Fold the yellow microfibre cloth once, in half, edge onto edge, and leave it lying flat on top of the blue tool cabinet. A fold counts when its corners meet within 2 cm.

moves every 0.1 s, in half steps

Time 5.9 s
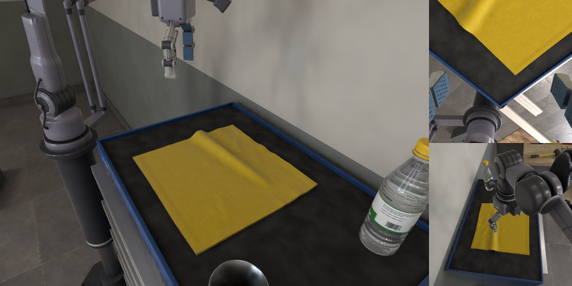C534 R483549391500600500480500402106

R500500500500500500496
R505506504500504500500
R514516513500508500490
R521528521500514500500
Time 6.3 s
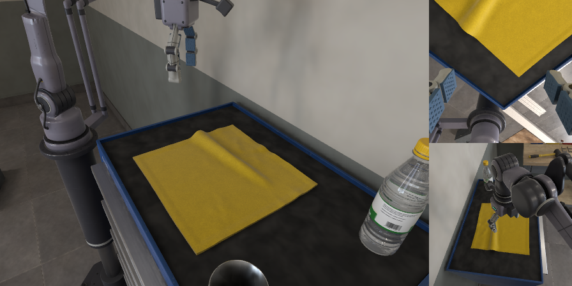C534 R485551393500600500476500403095

R527534526500518500492
R531538528500520500500
R535544533500524500492
R538548536500526500500
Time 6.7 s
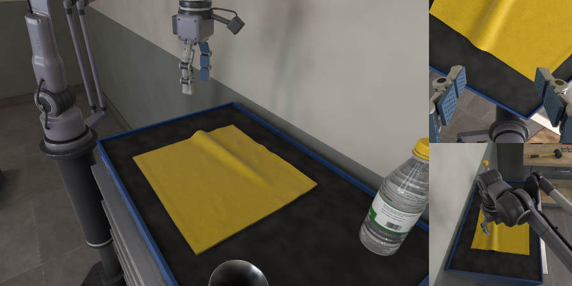C534 R492560399500600500460499408078

R541550540500526500492
R542552542501528498500
R543554541501528498492
R543554541502528501500
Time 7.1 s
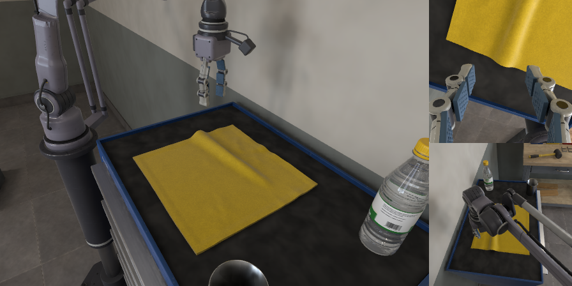C534 R502572408500600500442500419059

R545554540502528501494
R544552539500528500500
R540548537501526498494
R535544533501524498500
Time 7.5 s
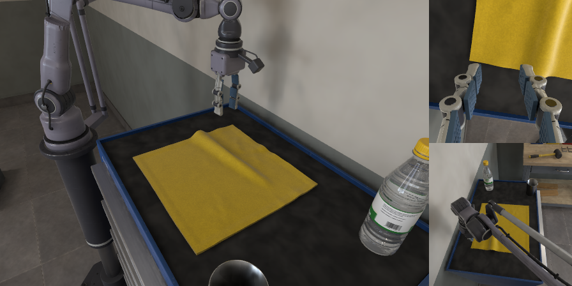C534 R511583416500600500426500432045

R532542531500520500497
R527536526500518500500
R524528520500516500500
R516518512500510500500
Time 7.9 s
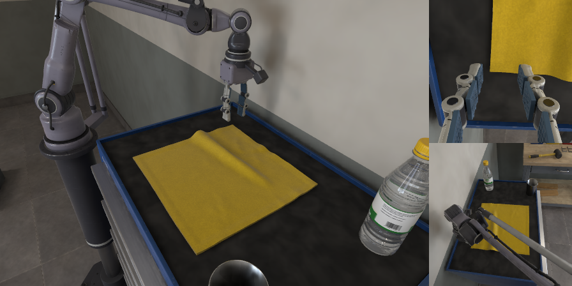C534 R516590422499600500418499443040

hold
hold
hold
R497506501
R496516500
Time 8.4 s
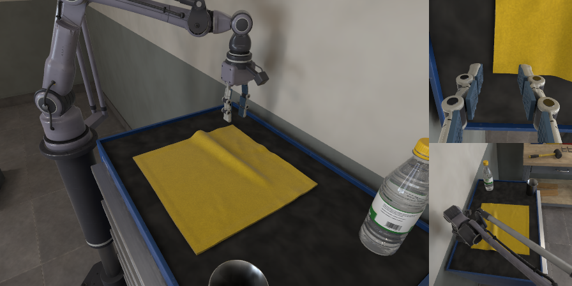C534 R516591422499600500418499443040

R496524500
R497528501
R497530501
R499530502
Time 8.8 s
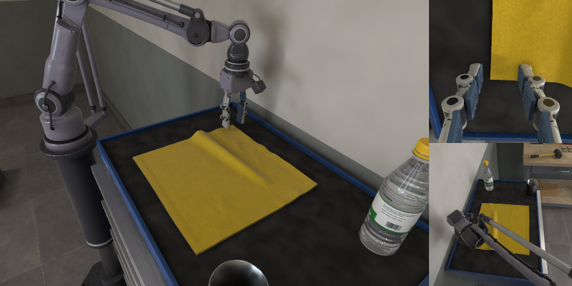C534 R516597422499600500418500443040

R500526500
R500520500
hold
hold
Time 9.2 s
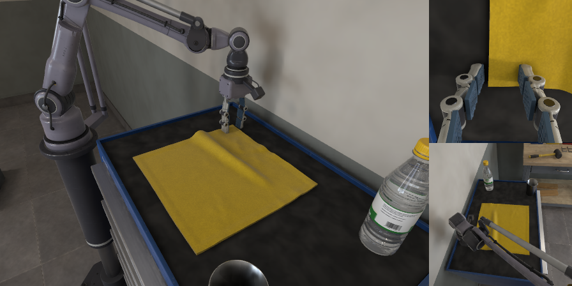C534 R515600422499600499418499443040

R502508501
hold
R502508501501500498495
R502506501500500500500
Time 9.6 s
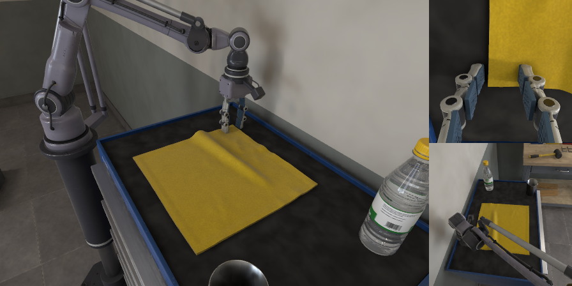C534 R515600422498600499418498443039

R502504501498500504492
R502504501
R502504501500500500495
hold
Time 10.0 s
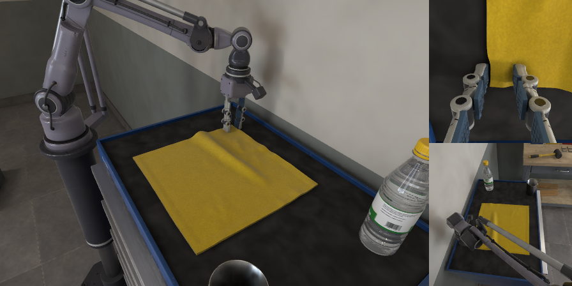C534 R515600422496600498418496443027

R502504501501500498496
hold
hold
R500504500501500498497
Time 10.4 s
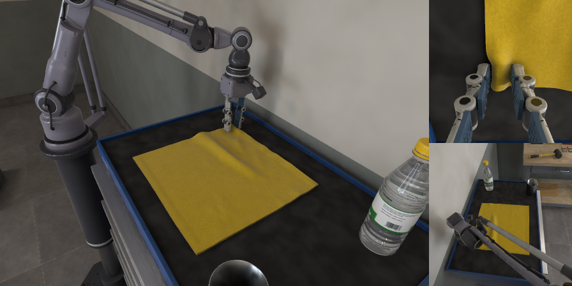C534 R515600422496600498418496443023

hold
hold
hold
hold
R500504500500500500497
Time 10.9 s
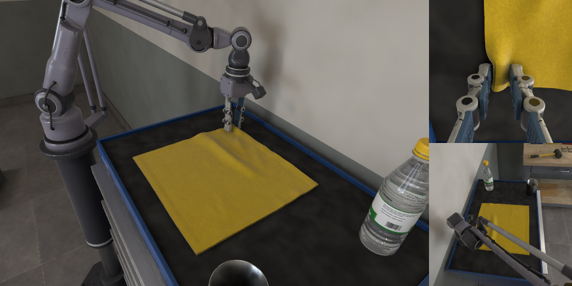C534 R515600422497600498418496443017

hold
hold
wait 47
R500504500502500501497
hold
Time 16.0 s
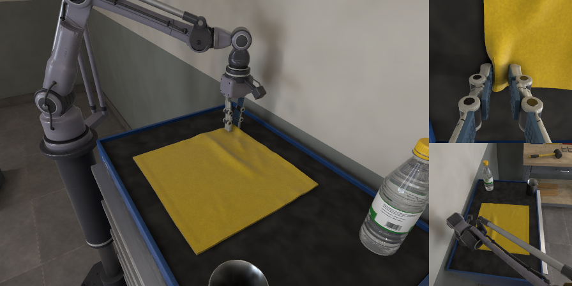C534 R515600422496600498418496443016

hold
R503504499501500498497
hold
hold
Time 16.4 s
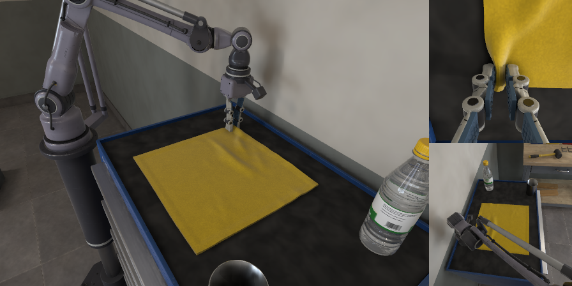C534 R515600422496600498418496443012

R500504500500502500497
hold
hold
R500504500501500498497
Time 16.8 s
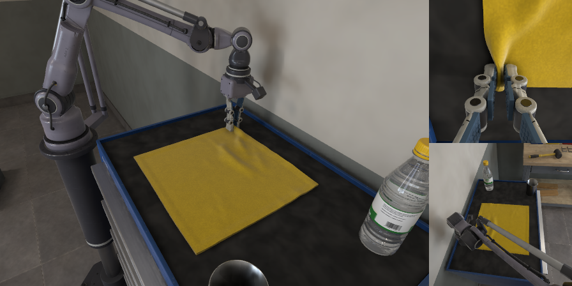C534 R515600422496600498418496443008

hold
hold
R502504501500500500500
hold
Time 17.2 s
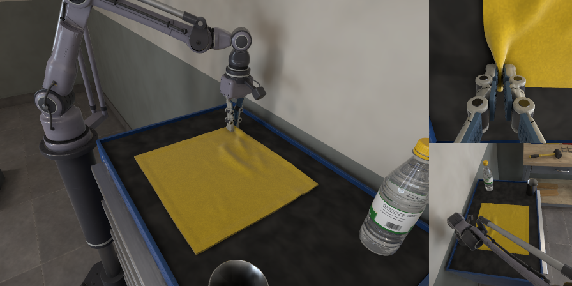C534 R515600422497600498418496443005

R500504500500500500490
hold
hold
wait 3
R499496497501500498500
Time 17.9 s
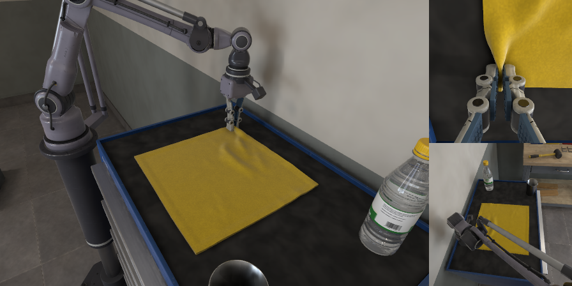C534 R515600422497600498418496443004

R495486496502500496500
R492480494502500496500
R490476493502500496500
R489474490504500495500
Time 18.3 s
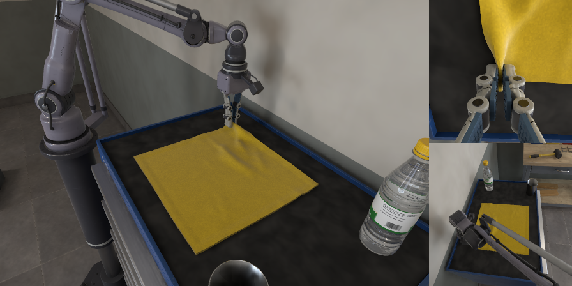C534 R514596421500600500418500443005

R486474491505500494500
R483474490505500494500
R481474489504500491500
R480476486504500491500
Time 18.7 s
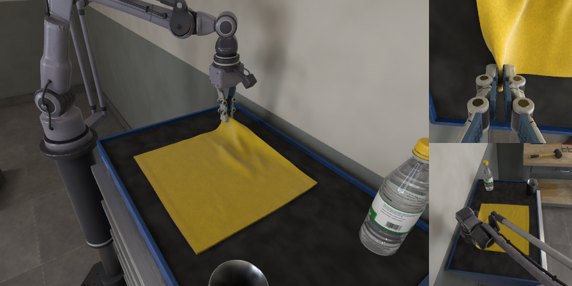C534 R510590418505600504418507443004

R477476484506500492500
R475474483506500492500
R473472483506500492500
R471474482506500492500
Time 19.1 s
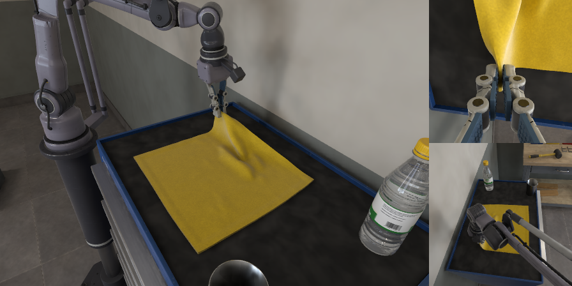C534 R504584414512599509419514444004

R469476481507500490500
R468478478507500490500
R468482478507500490500
R467486477508500488500
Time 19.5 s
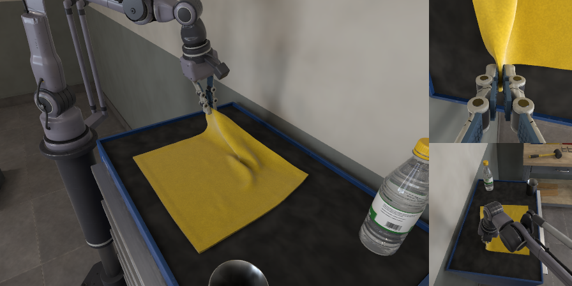C534 R497580410519597514420524445004

R465488476508500488500
R463488475508500488500
R461490475509500486500
R461496475509500486500
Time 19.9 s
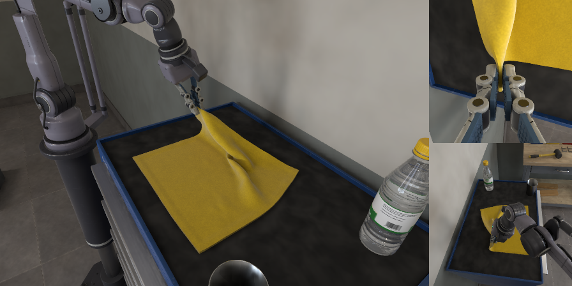C534 R489578404529594520423535447004

R463500475508500488500
R463504475508500488500
R463510475508500488500
R463514475508500488500
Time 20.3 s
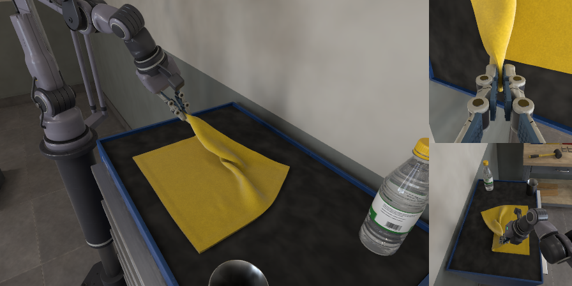C534 R480579399537589526427545449004

R462514477507500490500
R466516479507500490500
R468518480508500488500
R472520480508500488500
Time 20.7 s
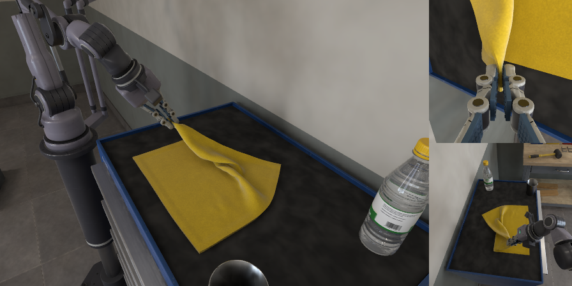C534 R473583394545584531431554452004

R473522483507500490500
R475524483507500490500
R475524483507500490500
R477524484506500492500
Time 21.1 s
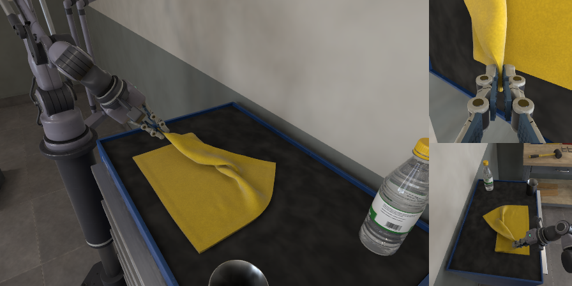C534 R467588390551578535436562455004

R478524485506500492500
R479522488505500494500
R483520490505500494500
R486522489505500494500
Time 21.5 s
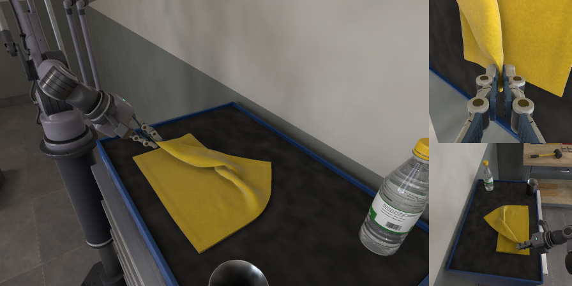C534 R463593387556574538439567458004

R486522489504500495500
R487518489503500495500
R488514492503500495500
R493510497
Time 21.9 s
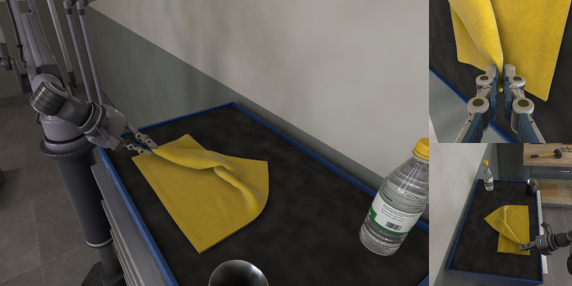C534 R460597385558571540442571460004

hold
hold
hold
R493502497
R487506494
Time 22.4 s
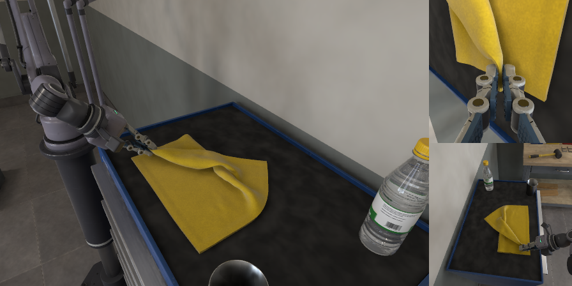C534 R460597385558571540442570459004

R487506494
R488504497500500500515
R494500499500500500508
R501496503500500500510
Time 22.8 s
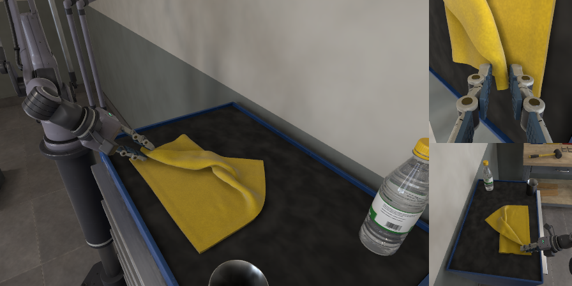C534 R457598384558571540442571460015

R507494503
R507492503500500500511
R507492503
R505494504
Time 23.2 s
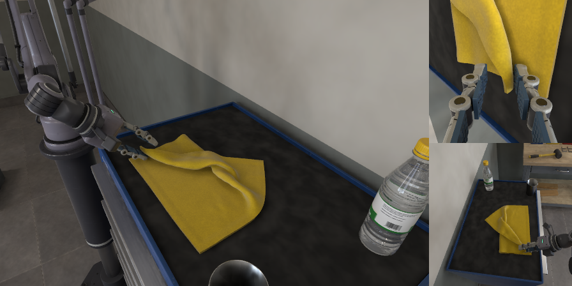C534 R459597385558571540442571459031

R503496504
hold
hold
R497504496500498500488
